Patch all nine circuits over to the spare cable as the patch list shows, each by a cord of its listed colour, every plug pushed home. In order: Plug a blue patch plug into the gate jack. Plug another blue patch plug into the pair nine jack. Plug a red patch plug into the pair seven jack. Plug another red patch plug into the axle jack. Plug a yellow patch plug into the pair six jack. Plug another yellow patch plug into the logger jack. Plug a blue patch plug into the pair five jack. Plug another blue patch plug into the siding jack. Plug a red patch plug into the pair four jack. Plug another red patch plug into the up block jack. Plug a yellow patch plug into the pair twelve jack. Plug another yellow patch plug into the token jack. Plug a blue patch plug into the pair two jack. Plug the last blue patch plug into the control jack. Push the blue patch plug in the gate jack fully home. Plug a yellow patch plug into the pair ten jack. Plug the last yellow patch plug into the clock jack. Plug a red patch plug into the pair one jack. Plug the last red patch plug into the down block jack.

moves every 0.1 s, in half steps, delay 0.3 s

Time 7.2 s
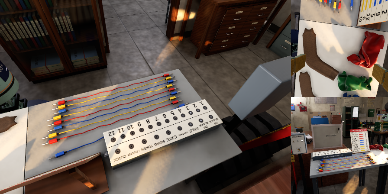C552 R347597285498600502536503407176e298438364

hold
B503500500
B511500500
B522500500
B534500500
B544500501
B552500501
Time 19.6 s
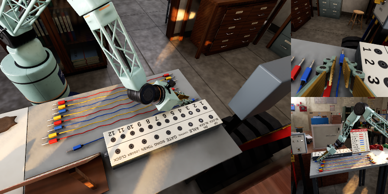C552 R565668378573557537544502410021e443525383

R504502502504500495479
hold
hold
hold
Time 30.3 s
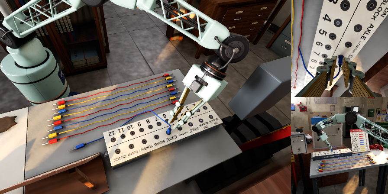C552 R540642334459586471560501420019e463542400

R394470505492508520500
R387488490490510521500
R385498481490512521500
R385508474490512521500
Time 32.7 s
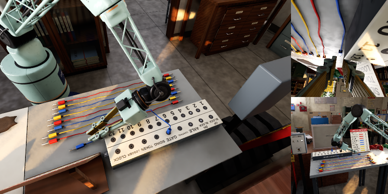C552 R453661321420549465540500408019e449528388

R458520481505502489500
R458528481505502489500
R464530483504502492500
R479528488
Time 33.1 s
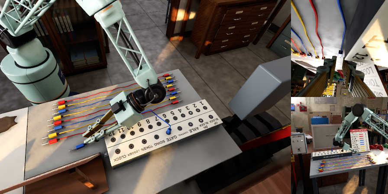C552 R447664318422553467539501408019e445526385

R488520493501500497500
R495512496
hold
R500500500
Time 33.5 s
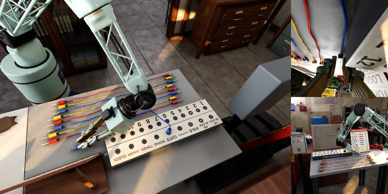C552 R441670316423556469538501408019e443526381

R501500502500500500481
R500500500
R500500500
hold
hold
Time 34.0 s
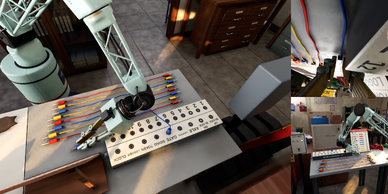C552 R441670315424556468539501408019e443526381

hold
R500486500
R500472500
R507452503501500497500
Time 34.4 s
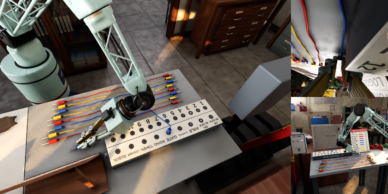C552 R441670315424556468539501408013e443526381

R513442505503500493500
R524434510507500485500
R531436510510502476500
R536442510515502468500
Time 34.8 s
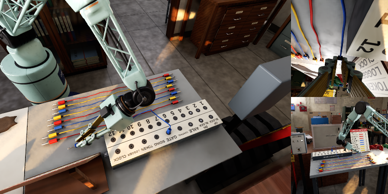C552 R442661316425558468539500408013e438519384

R538452510517502464500
R540456512517502464500
R541456511517502464500
R540458509518502463500
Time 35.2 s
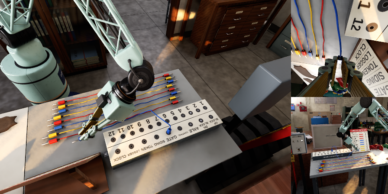C552 R450649318438574474539501408013e426504388

R541460506517502462500
R541462506517502462500
R539460507517502462500
R539462504517500462500
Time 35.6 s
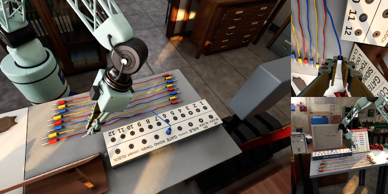C552 R458640320458590484538501408013e412493391

R539466504517500462500
R542470505517502462500
R542472505517502462500
R545474506517502462500
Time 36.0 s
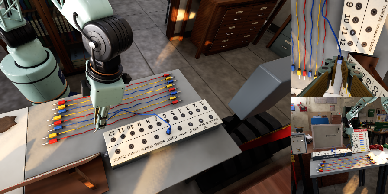C552 R467631322482598494538502408013e401486392

R547478504516502460500
R547480504516502460500
R546486503517500462500
R547492504517500462500
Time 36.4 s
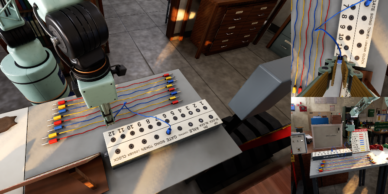C552 R476625323507600505538502407013e392482391

R548496506517502462500
R546498507516502463500
R545502506515500465500
R547504504511500470500
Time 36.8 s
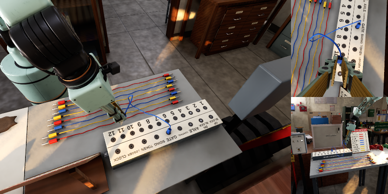C552 R486622324532593516538503407013e388482387

R549506505509502477500
R543508507505502487500
R531508506
R517506503
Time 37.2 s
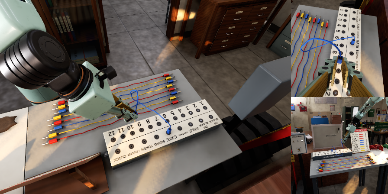C552 R495622325549584523538503408013e388485382

hold
R500500500
hold
hold
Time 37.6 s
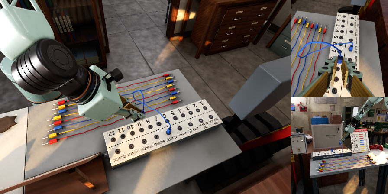C552 R500623326551583523538503407013e390486381

hold
hold
hold
hold
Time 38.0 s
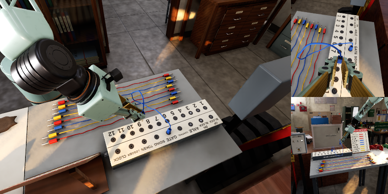C552 R499623326551583523538503407013e390486381

hold
R500514500
R500530500502500499500
R500548500
R500554500
